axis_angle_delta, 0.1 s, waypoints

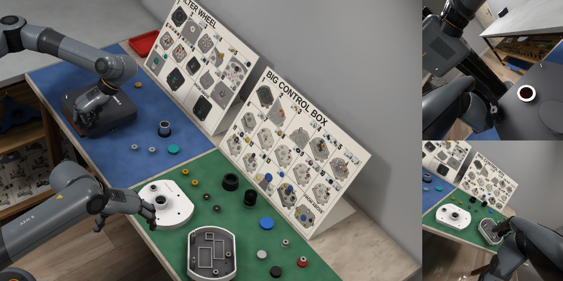R 465 -317 1073, 0 0 -100, 100 0 0, 96, tips 17 -13 122, 29 106 123, 6 107 125, -18 107 121. L 483 183 927, 0 0 -100, 99 10 0, 11, tips 16 -33 123, 25 -62 124, 6 -59 124, -14 -43 56. Base. Camera 291 -1117 2180, 30 64 -71, 93 -35 8

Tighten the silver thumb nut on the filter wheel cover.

right position: 0.0 0.0 0.0
left position: -0.1 0.0 0.0; rotation: 0.00 0.00 -1.00 15.8; gripper: 0.0; thumb: 0.2 -1.4 -0.4; index: -0.1 0.7 -0.2; middle: 0.0 0.4 -0.2; ring: 0.0 0.0 0.0
base: 0.0 0.0 0.0
